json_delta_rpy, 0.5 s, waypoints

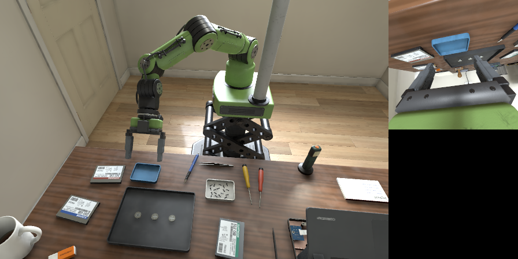R 347 514 69, 1 70 -71, -100 2 0, 94. Camera 133 971 623, 8 -73 -68, -99 -10 -1

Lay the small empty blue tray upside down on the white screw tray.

{"arm": {"position": {"x": -2.2, "y": 6.4, "z": -46.9}, "rotation": {"roll": -0.1, "pitch": -0.3, "yaw": -0.5}}}
